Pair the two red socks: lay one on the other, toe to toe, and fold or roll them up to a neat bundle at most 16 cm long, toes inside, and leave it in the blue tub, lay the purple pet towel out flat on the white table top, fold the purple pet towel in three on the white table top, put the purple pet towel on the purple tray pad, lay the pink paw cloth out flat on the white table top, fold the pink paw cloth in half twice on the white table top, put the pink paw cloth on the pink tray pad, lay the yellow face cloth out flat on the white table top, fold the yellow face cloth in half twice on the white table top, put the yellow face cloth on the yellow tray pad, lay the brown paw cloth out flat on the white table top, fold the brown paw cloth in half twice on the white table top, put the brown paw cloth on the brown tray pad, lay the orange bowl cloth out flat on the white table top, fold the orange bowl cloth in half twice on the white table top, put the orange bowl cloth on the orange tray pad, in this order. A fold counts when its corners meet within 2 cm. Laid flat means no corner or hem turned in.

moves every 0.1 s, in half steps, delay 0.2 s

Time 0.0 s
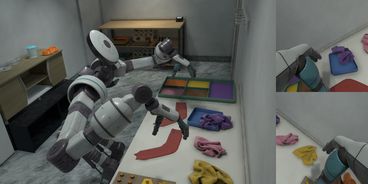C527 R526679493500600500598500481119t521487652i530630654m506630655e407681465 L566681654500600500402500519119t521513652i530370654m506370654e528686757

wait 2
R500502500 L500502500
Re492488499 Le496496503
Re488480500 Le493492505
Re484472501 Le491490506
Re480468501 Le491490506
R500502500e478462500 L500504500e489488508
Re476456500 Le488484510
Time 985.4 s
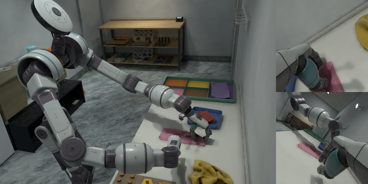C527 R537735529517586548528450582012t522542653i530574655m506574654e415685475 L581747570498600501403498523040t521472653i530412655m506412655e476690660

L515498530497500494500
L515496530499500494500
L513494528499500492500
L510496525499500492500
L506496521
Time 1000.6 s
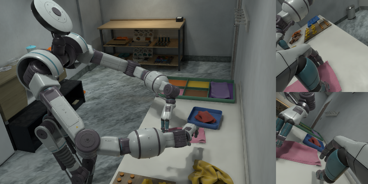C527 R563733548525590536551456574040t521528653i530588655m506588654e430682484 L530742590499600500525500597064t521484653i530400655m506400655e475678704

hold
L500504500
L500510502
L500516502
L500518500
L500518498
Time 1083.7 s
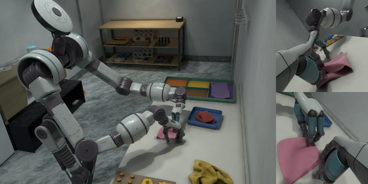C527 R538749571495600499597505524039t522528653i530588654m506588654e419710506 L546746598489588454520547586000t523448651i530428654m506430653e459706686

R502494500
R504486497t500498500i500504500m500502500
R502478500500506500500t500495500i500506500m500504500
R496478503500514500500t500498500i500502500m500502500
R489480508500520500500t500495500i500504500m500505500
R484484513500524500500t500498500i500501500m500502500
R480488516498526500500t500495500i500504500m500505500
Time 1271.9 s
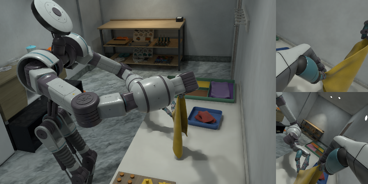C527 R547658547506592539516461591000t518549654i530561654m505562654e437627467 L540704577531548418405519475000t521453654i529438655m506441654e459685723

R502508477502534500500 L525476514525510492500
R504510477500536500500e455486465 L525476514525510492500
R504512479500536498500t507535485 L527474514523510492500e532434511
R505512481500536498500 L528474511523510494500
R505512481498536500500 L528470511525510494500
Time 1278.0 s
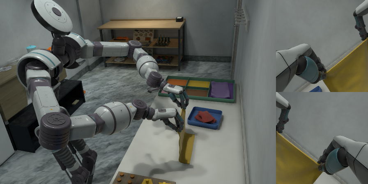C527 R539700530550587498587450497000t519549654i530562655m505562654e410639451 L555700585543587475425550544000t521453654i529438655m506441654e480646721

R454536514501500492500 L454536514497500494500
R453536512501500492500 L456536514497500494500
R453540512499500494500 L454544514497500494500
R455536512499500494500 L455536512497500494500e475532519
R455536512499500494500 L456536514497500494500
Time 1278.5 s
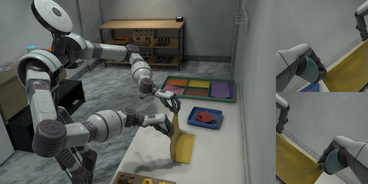C527 R528708533555584498584445497000t520549654i530562655m505562654e404645449 L544709589547584473427554542000t521453654i529438655m506441654e475654725

R455536512501500494500e482522499 L456536514497502494500
R454538514501500494500 L456538514497500494500
R455536512499500494500 L456536514495500495500e474528515
R455536512499500494500 L453536512497500494500
R455536512501500494500 L454538514497500494500
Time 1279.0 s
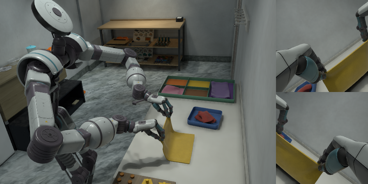C527 R515718537560580498580440498000t520549654i530562655m505562654e397653449 L531719592552580470430560540000t521453654i529438655m506441654e466664731

R454538514501500494500 L452540515497500494500
R453536512e484522503 L454536514497500494500
R454536514499500494500 L455534512497500494500
R454536514499500494500 L455536512497500494500e475520510
R454536514501500494500 L454538514
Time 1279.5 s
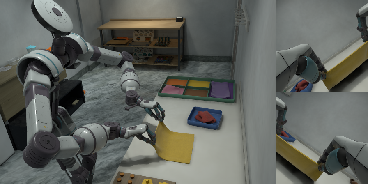C527 R503727540564577498577436498000t520549654i530562655m505562654e392660450 L519728596556577468434564538000t521453654i529438655m506441654e458672735

R455534512 L454534514497500496500
R453540512499500496500e489524506 L452538515497502494500
R453536512499500494500 L454536516497500494500
R456536514499500494500 L456536516497500494500
R455536512499500494500 L456536514497500494500e477518506
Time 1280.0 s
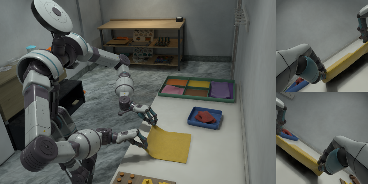C527 R491737543568574498574432498000t520549654i530562655m505562654e388666451 L507737600559574466436568537000t521453654i529438655m506441654e451678738

R455534512501500494500 L454536514497500496500
R454532514501500496500 L456530514497500496500
R454528514499500496500e491522508 L455528512497500496500
R458522514499500496500 L457522512
R465516510 L465516510500500498500
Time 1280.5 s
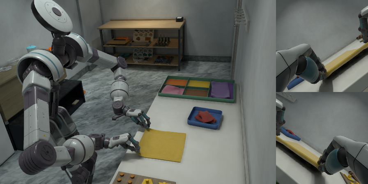C527 R479745547571571498571429498000t520548654i530562655m505562654e384673453 L496745603561570464439571535000t521453654i529439655m506441654e444683740

R475512508 L475510506500500498500
R485506505
L496502501
hold
hold
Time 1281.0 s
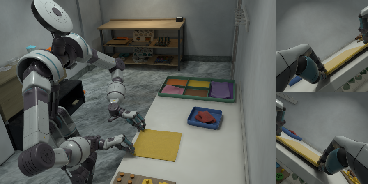C527 R473747549572570497570428498000t520548654i530561655m505562654e382675454 L490747604562570464440572535000t521453654i529439655m506441654e441685740

hold
R494500501 L494502501e504496499
R488500502 L488502502
R487502504 L487502504
R489502504t506535485i498478490 L487502504
R496498503t505526489i499486493m502495496 L494498501t503474490i499514494m500503497
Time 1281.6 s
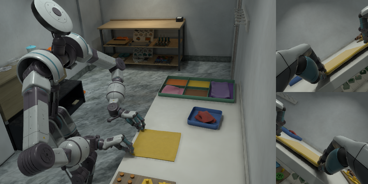C527 R472748549571570498570429498000t520548654i530561655m505562654e381675454 L488748605562570464440572535000t521453654i529439655m506441654e441685741

R502494500t503515495i499494497m501498498 L502496498t502486496i500505498m500499500
R506494499t502501499i499505500m501505500 L506494497t501498499i501494500m500491501
R506494499t501502499i498502499m500502500 L506494497t501497499i502497500m500494501
R504494499t502499499i499504499m501505500 L502492498500502500500t501500500i501495499m500492501
R500492502500498500500t502501500i499501499m500503500 L500492498500504500500t502499500i500498499
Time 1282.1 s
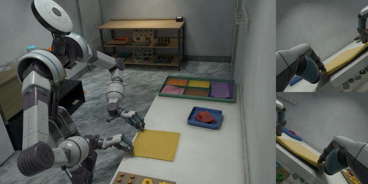C527 R472746549571570498570429498000t520548653i530568655m506566655e381675454 L488747605562570464440572535000t520452653i530433655m506434654e441685741

R496494503500496500500t503497500i499504499m500506500 L496494499500504500500t502503499i500495498m501492500
R492496503500494500500m500503500e501488494 L492496501500506500500t502501499i500497499m500499499
R489496506500492500500t502493499i500506499m500504500 L486496502500508500500t501505499i500495499m500498499
R487496508500490500500t500497500i500502500m500501500 L484496503500508500500t499504500i500497501m500499500
R483498507500490500500t499495500i501503501m500504500 L482498503500510502500t499507500i500495501m500495500
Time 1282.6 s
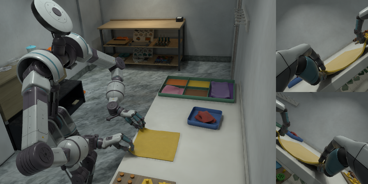C527 R471745550571570500570429500006t522546653i529572654m506572654e381674453 L487746605561570462441572537005t522454653i530428653m506428654e441683742

R481500507500488502500i501502501 L482500503500512502500t499504500i500498501
R483500507500486502500t499494500i500505501m500507500 L484502503500514500500t500506500i500495500m500494500
R487502506500484502500t499499500i500501500m500502500 L486504502500516500500t500503500i500498500m500498500e502478514
R490506504500484500500t500496500i500504500m500504500 L490504502500516502500t500505500i500495500m500495500
R494508503500486500500t500494500i500506500m500505500 L494504501500514502500t500507500i500493500m500493500
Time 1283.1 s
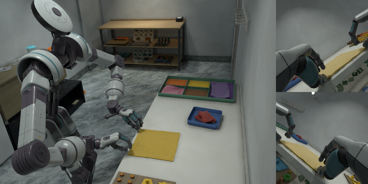C527 R466745553570571508570429509020t521538653i530578655m506578654e378669450 L482746605556570455446571544020t521462653i530422654m506422654e440679746

R496506503502490502500t500491500i500509500m500509500 L496506501500510502500t500510500i500491500m500490500
Rt500489500i500511500m500511500 L498502500500504500500t500511500i500489500m500489500
Rt500490500i500510500m500510500 Lt500509500i500491500m500491500
R500500500500500500500t500493500i500507500m500507500
hold
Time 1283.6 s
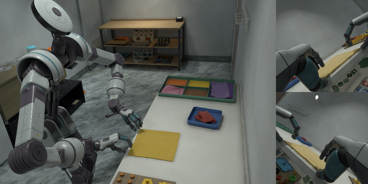C527 R465746553569571514570429513043t521527653i530590655m506590654e377667449 L480746605552571452448571548045t521474653i530409654m506409654e440676748

hold
L502498500
hold
hold
hold
R496500499t500499500i500501500 L496500501
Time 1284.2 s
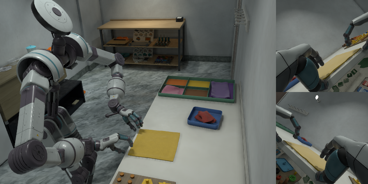C527 R465746553569571514570429513050t521523653i530593655m506593654e377667449 L481746605552571452448571548050t521477653i530407654m506406654e440676748

R492502499m500501500 L492502501t500502500i499499500m500499500
R487502498t500498500i500502500 L488504502
R486504498i500501500m500501500 L486504502i500498500m500498500
R483504497t500498500i500502500m500502500 L484504503t500502500
R483504497i500501500 L484506503i500498500m500498500
R485504497t500498500i500501500 L488504502
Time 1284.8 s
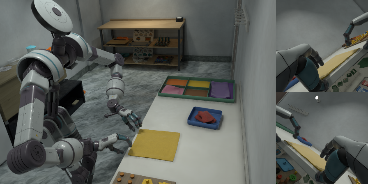C527 R463747553569571514570429513053t521522653i530595655m506594654e375667449 L478747605552571452449571548053t521479653i530405654m506405654e439677748

R489504498i500501500m500501500 L492502501
hold
hold
L500500500
hold
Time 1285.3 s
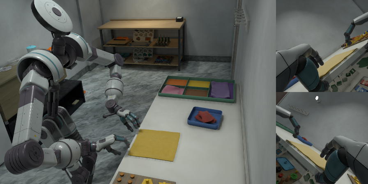C527 R460747552569571514570429513056t521520653i530596655m506596655e373667448 L476748606552571452448571548056t521480653i530404654m506403654e438678748

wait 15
R508508497e513502502 L508510499
R515520495 L516520497
R519528495 L519528495e512508486
R517532495 L517528495
R511530496 L513530496
R506528499 L506528497
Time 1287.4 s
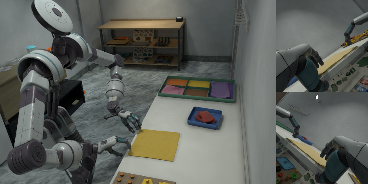C527 R463751551569571514569429513056t521520653i530596655m506596655e377669450 L479752605552570452449571548056t521480653i530404654m506403654e440679746

R504518499 L504518499
R502512500 L500514500
R500508500 L500510500
R500506498 L500506500
R496504501 L496506503t500501501
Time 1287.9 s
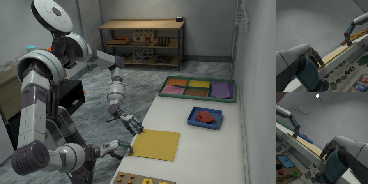C527 R464757551569571514569429513057t521520653i530596655m506597655e378671451 L480757604552570452449571548056t521480653i530403654m506403654e440682744

R494504501m500499500 L492504503i500501501
R488504502i500498500 L489504504m500502500
R485502505m500498500 L485504505i500503500m500504500
R481502505m500497500 L481504505i501504500
R481502505 L481502505m500505500
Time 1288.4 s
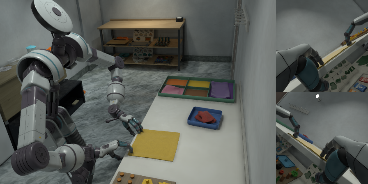C527 R463757551570571514569429513058t521520653i530598655m506598655e377672451 L479757605552570452449571548059t521481653i530401655m506401655e439682744

R483502505i500497499m500496499 L483504505i501505500e499496504
R485502505i500496499 L483504505m501505500
R487504504e502500500 L487504504i500505499m501505499
R488504502m501496499 L489504504i499505499m501505499
R492500501i500497500 Lm500506499
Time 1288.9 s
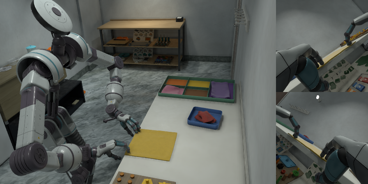C527 R458757553570570514569429513057t521520653i530596654m506597654e376672451 L474757606552570451449571548058t521481654i531403655m506402655e437682746

R498498500 L496500501
R500494500m500497500 L498494500m500506499
R502488500 L500488500
R500484500i500500501 L500486500i500501500
R500484500i500502500m500501500 L500486500i500497500m500501499
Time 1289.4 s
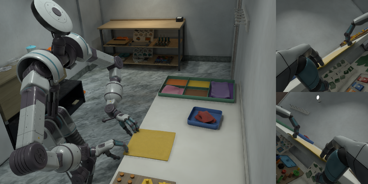C527 R457756553569571514569429513054t521520653i530594654m506594654e375671451 L473756607552570452449571548054t521481654i530407654m506406654e437681747

Rm500502500 Lm500497500
Ri500502500m500503501 Lm500496501
Lm500496501
hold
R500500500t500502500i500498500m500498500 Lt500497500i500501500m500502500
